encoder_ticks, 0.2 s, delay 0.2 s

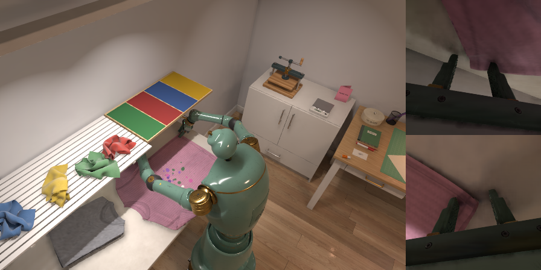R joints 79 46 -67 74 101 -71 1, 677 -282 799, 37 33 -87, 66 -75 0, 51. L joints 85 7 -70 43 51 -84 -84, 778 193 801, 55 33 -77, -52 85 -1, 50. Torso joints 209. Base. Camera -282 897 2302, 38 -60 -70, -80 -60 8
2944,2571,1284,2895,3197,1242,2057,51,3012,2133,1246,2532,2631,1095,1093,50,209,0,0,2048

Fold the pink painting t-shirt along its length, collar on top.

2943,2570,1284,2894,3196,1243,2056,51,3011,2132,1245,2526,2629,1101,1089,50,209,0,0,2048
